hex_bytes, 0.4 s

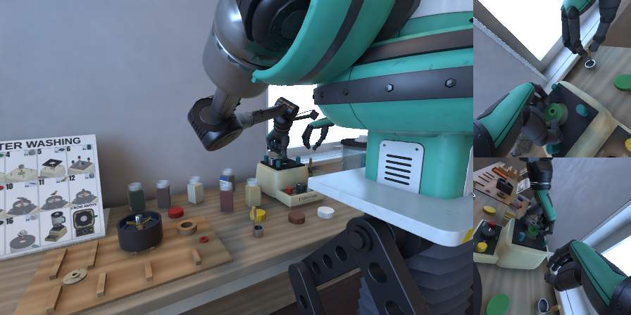R 305 193 942, -26 96 2, -96 -26 6, 10, tips 15 35 124, 21 59 125, 4 60 125, -12 60 122, -27 62 109. L 165 223 864, 0 100 0, 8 0 -100, 21, tips 17 -22 107, 17 -70 108, 6 -44 65, -10 -43 57, -22 -41 52. Base. Camera 343, -1 24 97, 100 3 0

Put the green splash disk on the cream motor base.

800800800800800800E5E80080080080080080080080080080080080080080080080A7F3820800800800F09800800800800800800800800800800800800800800800800800800
